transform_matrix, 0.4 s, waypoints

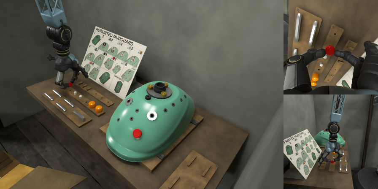R 585 358 50, 5 2 -100, 94 35 5, 24, tips 0 -27 158, 30 107 170, 0 21 160, -30 107 170. Base. Camera 148 -490 626, 64 52 -57, 66 -74 7
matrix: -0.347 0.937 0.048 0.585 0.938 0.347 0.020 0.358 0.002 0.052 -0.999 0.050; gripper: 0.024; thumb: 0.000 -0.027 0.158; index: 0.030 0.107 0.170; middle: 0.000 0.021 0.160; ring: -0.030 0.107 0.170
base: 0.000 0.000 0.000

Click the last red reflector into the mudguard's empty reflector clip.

matrix: -0.333 0.932 0.145 0.547 0.941 0.338 -0.008 0.216 -0.057 0.134 -0.989 0.102; gripper: 0.009; thumb: 0.000 -0.024 0.157; index: 0.030 0.107 0.169; middle: 0.000 0.017 0.159; ring: -0.030 0.107 0.169
